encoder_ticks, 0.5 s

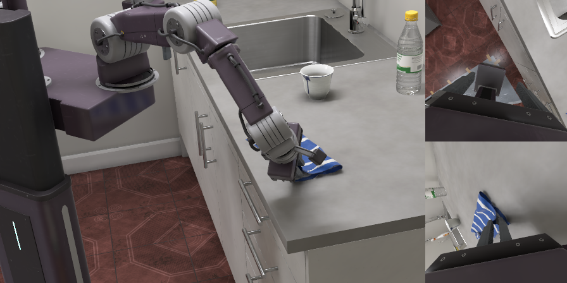R joints 107 68 67 39 76 -51, 97 -603 27, 69 17 -71, -69 -16 -71, 15. L joints -36 24 110 0 47 36, 342 -24 128, 0 0 -100, 0 -100 0, 110. Torso joints 733. Camera -1067 -1239 787, 72 53 -46, 55 -83 -9
3268,2820,2812,2489,2911,1468,15,1634,2320,3294,2049,2579,2462,110,733

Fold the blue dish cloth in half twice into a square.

3271,2744,2834,2447,2918,1506,15,1635,2320,3293,2049,2579,2460,110,733
